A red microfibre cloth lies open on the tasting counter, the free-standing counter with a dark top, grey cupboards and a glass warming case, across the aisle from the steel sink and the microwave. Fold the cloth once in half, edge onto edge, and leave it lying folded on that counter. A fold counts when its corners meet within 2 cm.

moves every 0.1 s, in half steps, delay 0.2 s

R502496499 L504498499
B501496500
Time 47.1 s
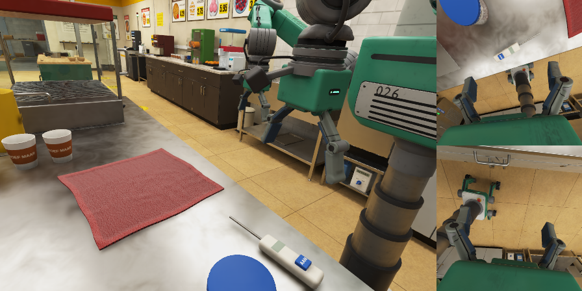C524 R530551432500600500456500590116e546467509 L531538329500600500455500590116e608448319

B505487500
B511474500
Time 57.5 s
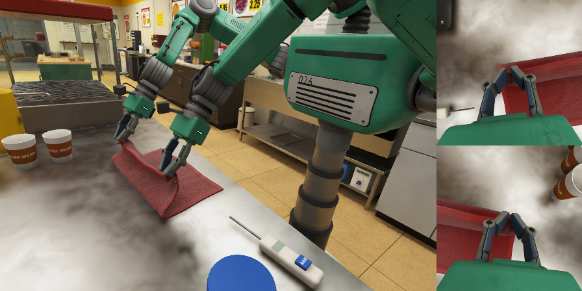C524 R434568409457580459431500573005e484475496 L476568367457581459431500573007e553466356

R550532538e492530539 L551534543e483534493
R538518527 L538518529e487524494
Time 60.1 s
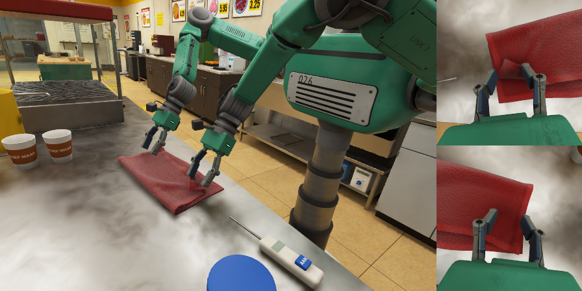C524 R449581422457581460431500573046e481483509 L492581381458581460431500572047e548475354

R549498542508500492500 L542498536508502492500
R552490545509500490500 L543490539511500490500
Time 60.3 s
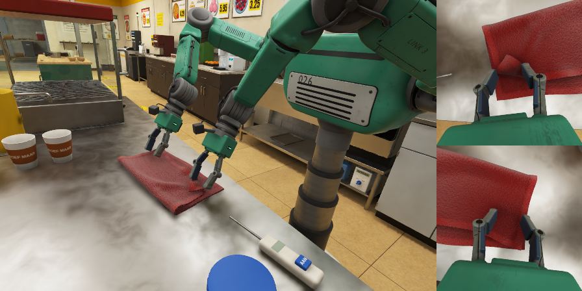C524 R452584425460584462431500573046e481484510 L494584383461584462431500572047e548476354

R545476539511500490500 L541476534511500490500e506492487
R535458530511500490500 L534458528509500490500e511484480
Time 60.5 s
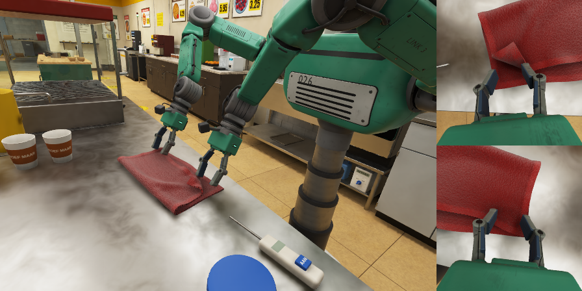C524 R457583430463586465431500573046e482482512 L498583387463586465431500573047e548476355

R528436520509500490500 L526438519508500492500e518472478
R519422513506500491500 L519424513506500493500e523464477
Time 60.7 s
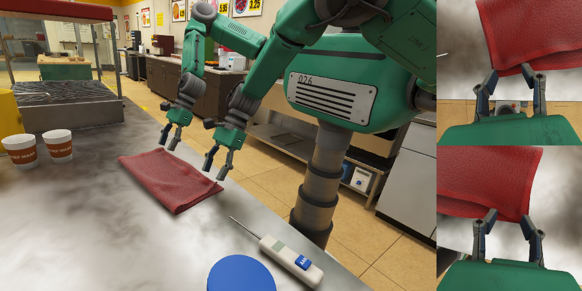C524 R461581434466588468431500573046e484478514 L502581391466588468431500573047e549474354

R512424507505500495500 L514426508505500495500
R508440502 L507442504503500497500
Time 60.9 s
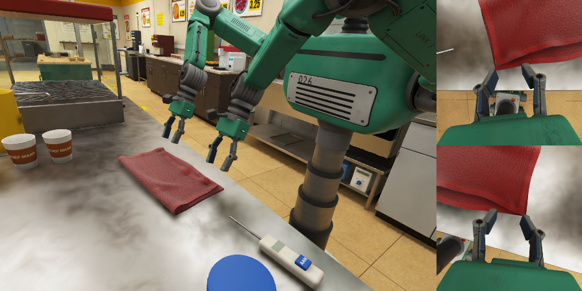C524 R463574436469590470431500573046e488471516 L504574393468590471431500573047e551471352

R504466499502500499500 L502466501
L502488499
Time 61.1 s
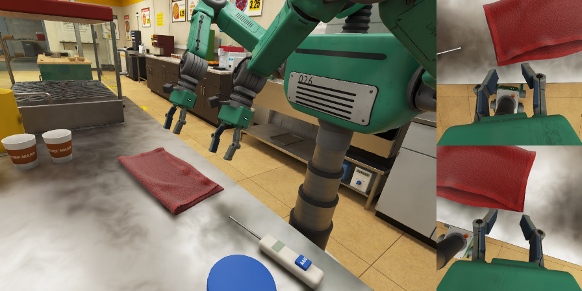C524 R464566437470591471431500573046e492465517 L506566394470591472431499573047e554466349

hold
hold
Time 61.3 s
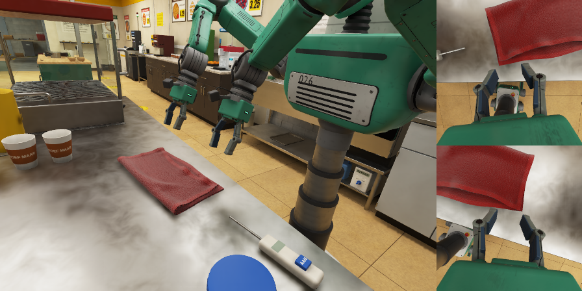C524 R465564437471591472431500573046e494462517 L506564394470591472431500573047e555464348

L495500488503500497470
L486504476508500492500
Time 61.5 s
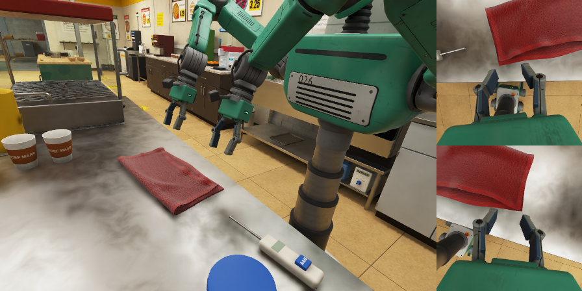C524 R464564437471591472431500573046e494462517 L505564394470591472431500573047e555464348

R502496499 L476518458514500487500e492540446
L470532450517500484500e488556437
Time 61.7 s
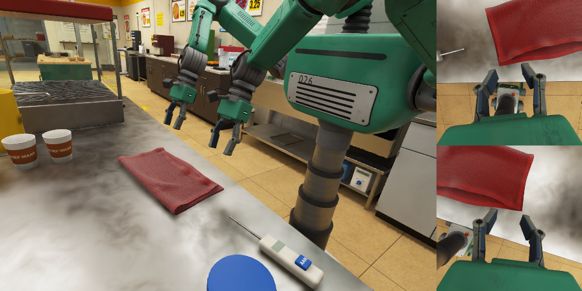C524 R464564437471591472431500573046e494462517 L504564393472592473431500573047e555465348

L474548458517500482500e483566446
L483556471517500484500e482568460
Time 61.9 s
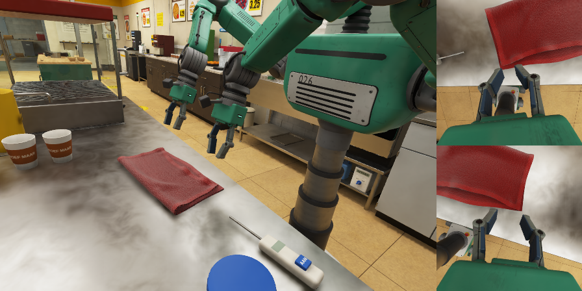C524 R464564437471591472431500573046e494462517 L502566389475594477431500573024e555468342

L492550485514500487500e484558475
L500538494509500490500e487546486
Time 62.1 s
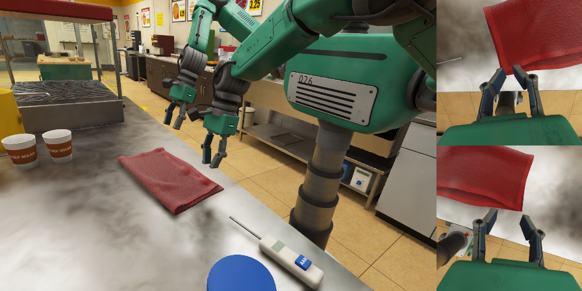C524 R464564437471591472431500573046e494462518 L499573384484598485431500573017e553474336

L506534502
L509536506502500499500
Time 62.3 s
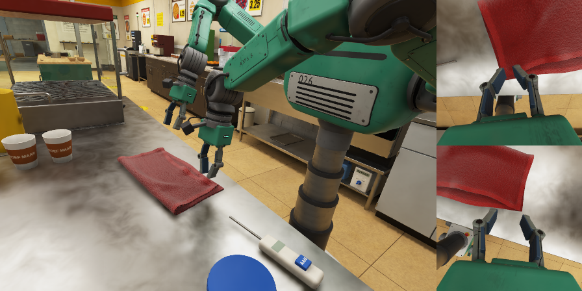C524 R464564437471591472431500573046e494462518 L497578383488599489431500573017e552480332

L512532509
L514522510
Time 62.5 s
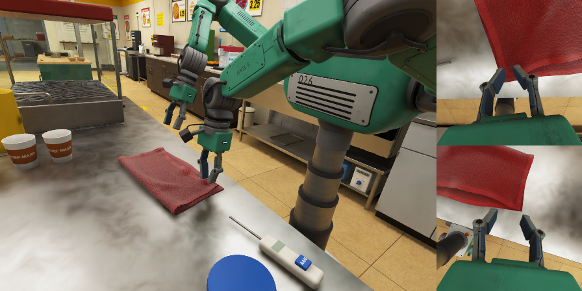C524 R464564437471591472431500573046e494462518 L498582383490599490431500573017e551484332

L516510510
L514502510
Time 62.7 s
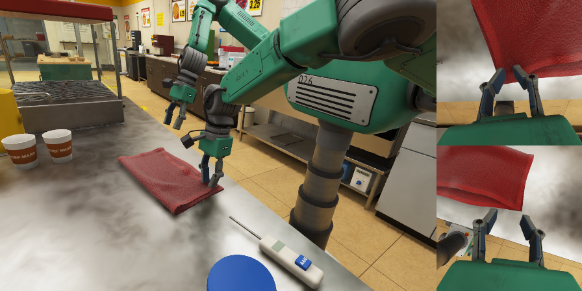C524 R464564437471591472431500573046e494462518 L499585384490599491431500573017e550486333

L511498507
L509494505
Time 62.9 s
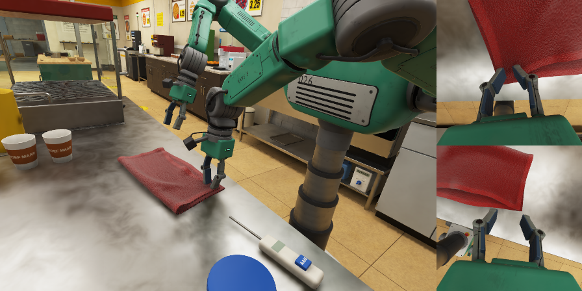C524 R464564437471591472431500573046e494462518 L500586385490599491431500573017e549486334

L511474505
L514450510e509478496
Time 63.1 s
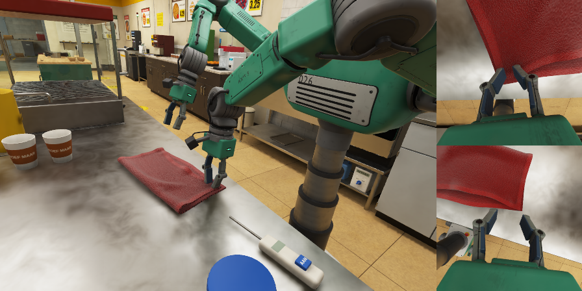C524 R464564437471591472431500573046e494462518 L501587386490599491431500573017e549485334

L525426521e515462498
L541412534e519450505
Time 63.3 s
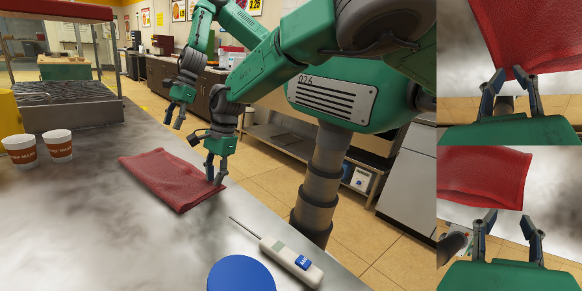C524 R464564437471591472431500573046e494462518 L502583387490599491431500573017e550484334

L550412545e521446516
L555426550e518454519
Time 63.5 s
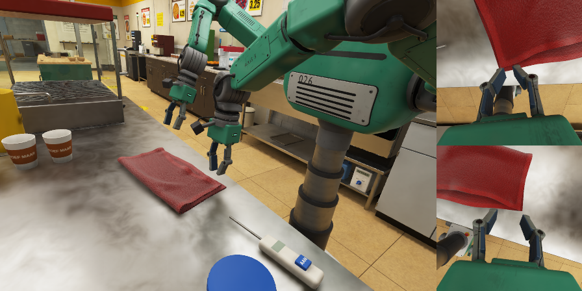C524 R464564437471591472431500573046e494462518 L505575389490599491431500573017e552480334

L539456533e508474515
Le500494506
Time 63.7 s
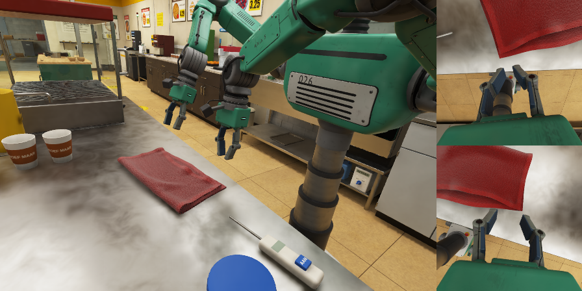C524 R464564437471591472431500573046e494462518 L510567394490599491431500573017e554473335

hold
L501500496500500500500
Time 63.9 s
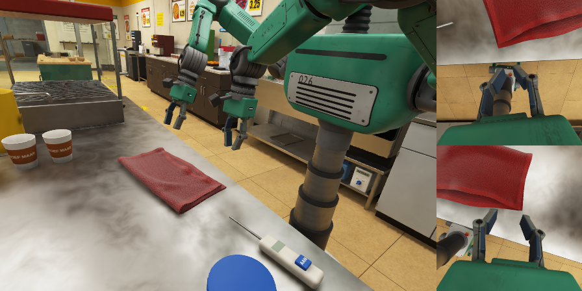C524 R464564437471591472431500573046e494462518 L513563398490599491431500573017e556469337

L502498499500500500540
L504496501500500500540
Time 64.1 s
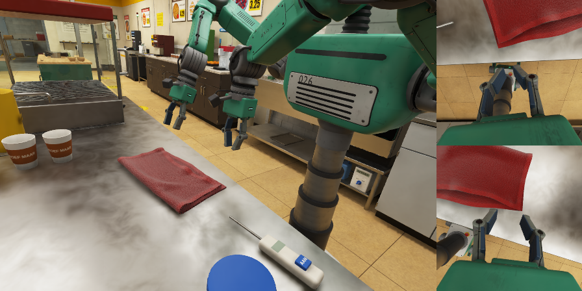C524 R464564437471591472431500573046e494462518 L513563397490599491431500573017e556469337

L502498501500500500540
L502498499500500500540
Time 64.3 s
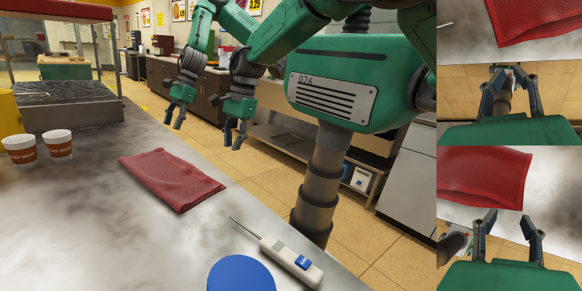C524 R464564437471591472431500573046e494462518 L513563397490599491431500573017e556469337

L502498499500500500521
hold
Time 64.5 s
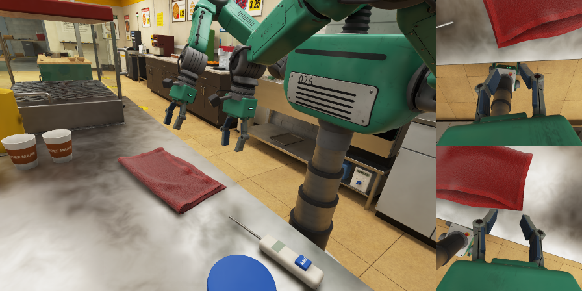C524 R464564437471591472431500573046e494462518 L513563397490599490431500573052e556469337

hold
hold
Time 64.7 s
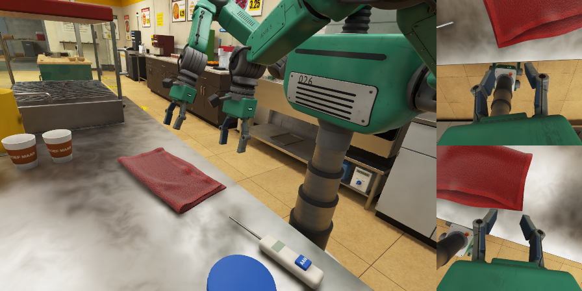C524 R464564437471591472431500573046e494462518 L513563397490599490431500573057e556469337

hold
hold
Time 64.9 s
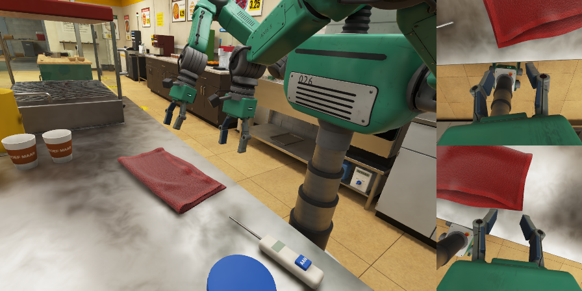C524 R464564437471591472431500573046e494462518 L513563397490599490431500573060e556469337

hold
hold
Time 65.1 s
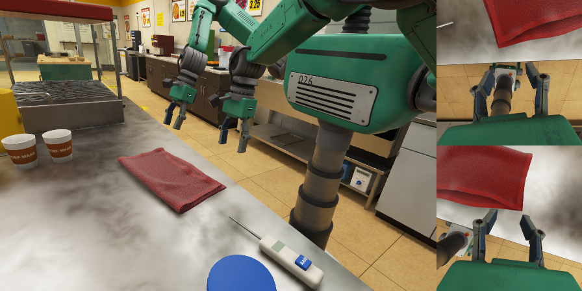C524 R464564437471591472431500573046e494462518 L513563397490599490431500573060e556469337

hold
hold
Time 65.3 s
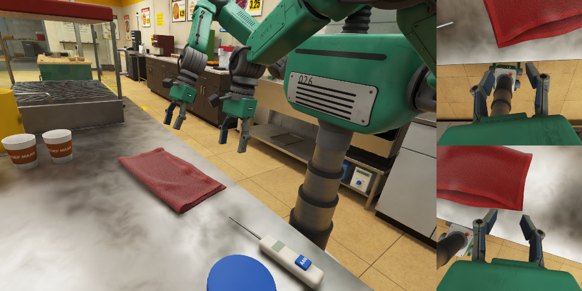C524 R464564437471591472431500573046e494462518 L513563397490599490431500573060e556469337

hold
hold
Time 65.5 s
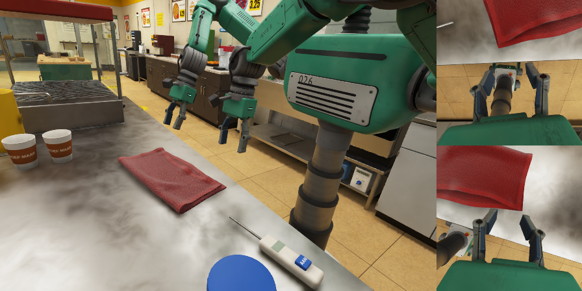C524 R464564437471591472431500573046e494462518 L513563397490599490431500573060e556469337

hold
hold
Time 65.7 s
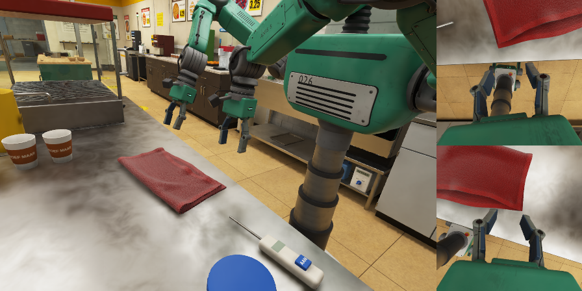C524 R464564437471591472431500573046e494462518 L513563397490599490431500573060e556469337

done
